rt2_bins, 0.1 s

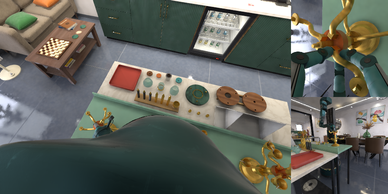R 176 311 989, 27 53 -80, -43 -68 -60, 8, tips 0 -22 154, 8 4 154, -5 3 152. Base. Camera 91 18 1719, 44 13 -89, 28 -96 0

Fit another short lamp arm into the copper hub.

0 128 128 127 128 128 128 255 128 128 128 128 128 128 128 128 128 128 128 128
